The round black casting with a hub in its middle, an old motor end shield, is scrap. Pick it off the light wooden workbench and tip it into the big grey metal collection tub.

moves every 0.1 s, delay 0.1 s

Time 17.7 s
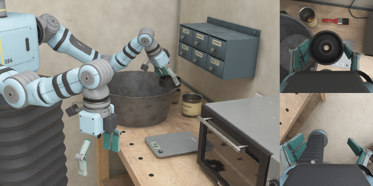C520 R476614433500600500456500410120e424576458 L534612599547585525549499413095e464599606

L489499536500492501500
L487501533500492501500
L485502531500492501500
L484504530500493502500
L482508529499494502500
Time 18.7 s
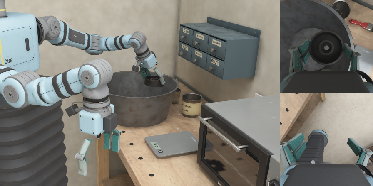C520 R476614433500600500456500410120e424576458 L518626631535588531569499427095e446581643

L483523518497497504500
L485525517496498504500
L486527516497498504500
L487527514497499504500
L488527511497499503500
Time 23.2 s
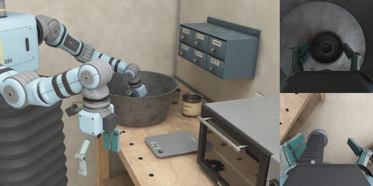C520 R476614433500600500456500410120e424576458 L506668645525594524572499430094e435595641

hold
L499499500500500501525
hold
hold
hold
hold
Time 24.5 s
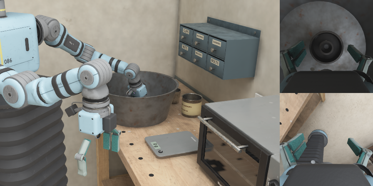C520 R475614433500600500456500410120e424576458 L506668645524594524572500430120e436595641

L500491500500499500500
L500487499
L501482498
L501478497501499500500
L502473496501499499500
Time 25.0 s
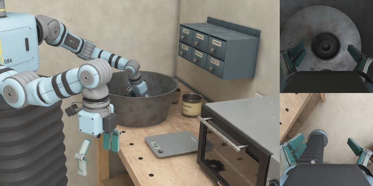C520 R475614433500600500456500410120e424576458 L507661645524594525572500431120e437589644

L503469495501499499500
L503467493502499499500
L504468491503499498500
L505469489504500497500
L505470487504500496500
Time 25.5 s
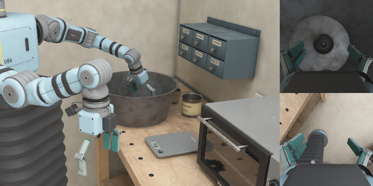C520 R475614433500600500456500410120e424576458 L508645641527592530574500432120e441575648

L506469486504499496500
L507469485504499497500
L506470485503500497500
L506470485502500497500
L507470484502501498500
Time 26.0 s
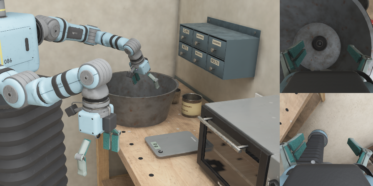C520 R475614433500600500456500410120e424576458 L511629633533587536574500433120e444575646

L507471484502501498500
L505475486502501498500
L504479488502501499500
L504483490501502499500
L503487492
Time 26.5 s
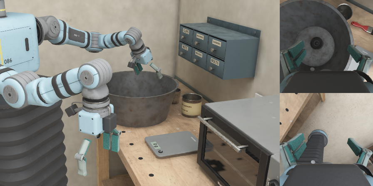C520 R475614433500600500456500410120e424576458 L514615626535586537573500431120e449584639

L502491495501501499500
L502494497
hold
hold
hold
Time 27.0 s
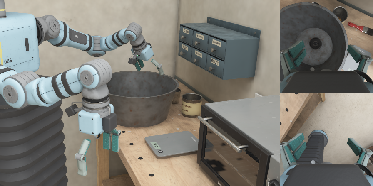C520 R475614433500600500456500410120e424576458 L515612624536585538572500430120e451586637

hold
hold
L500500501
hold
hold
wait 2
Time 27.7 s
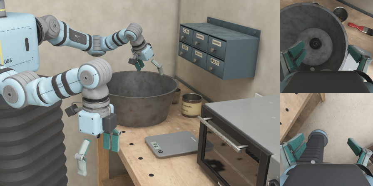C520 R475614433500600500456500410120e424576458 L515612624537585538572500430120e451586637

hold
hold
hold
hold
hold
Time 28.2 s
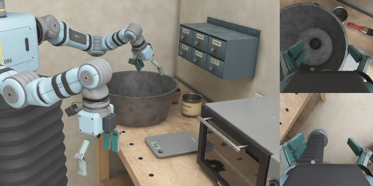C520 R475614433500600500456500410120e424576458 L515612624537585538572500430120e451586637

done
